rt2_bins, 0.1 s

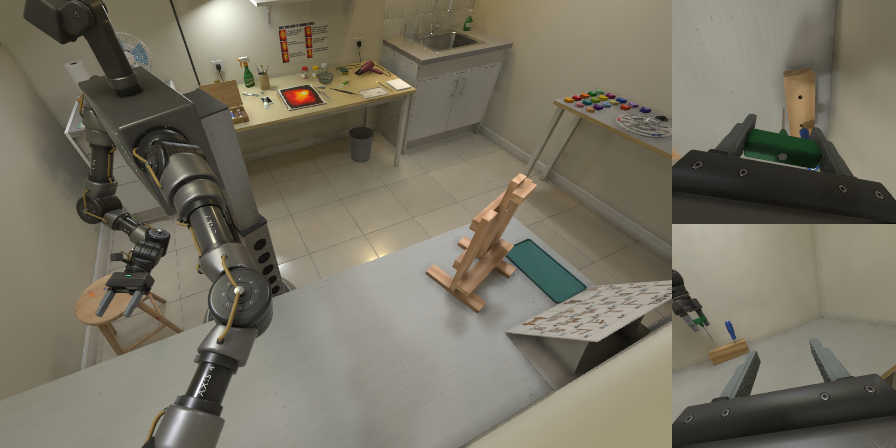R 380 193 196, 70 71 0, 71 -70 0, 70. L 372 737 213, 13 -8 -99, 66 75 3, 75. Base. Camera 193 931 975, -46 -51 -73, -73 69 -2

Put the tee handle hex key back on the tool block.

0 128 128 128 128 128 128 94 131 132 128 129 133 143 104 128 128 128
